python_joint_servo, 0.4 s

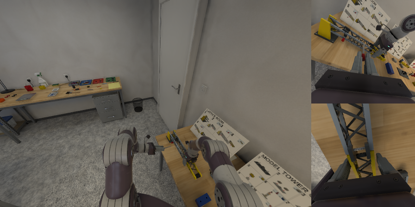R joints -19 65 18 66 -1 31 155, 511 -32 60, 1 -1 -100, 70 -71 1, 76. L joints 30 46 64 58 -88 -71 -141, 483 187 142, 55 -77 -31, -65 -63 43, 13. Torso joints 783. Base. Camera 24 38 917, 75 34 -57, 41 -91 0
right.servo_j([-0.338, 1.129, 0.318, 1.154, -0.014, 0.534, 2.711])
right.gripper.move(0.076)
left.servo_j([0.518, 0.797, 1.114, 1.017, -1.540, -1.237, -2.454])
left.gripper.move(0.013)
torso.move(0.783)
base.move(0.000, 0.000, 0.000)

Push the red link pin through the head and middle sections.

right.servo_j([-0.338, 1.025, 0.322, 1.223, -0.012, 0.563, 2.710])
left.servo_j([0.477, 0.808, 1.192, 1.033, -1.463, -1.238, -2.566])
left.gripper.move(0.000)
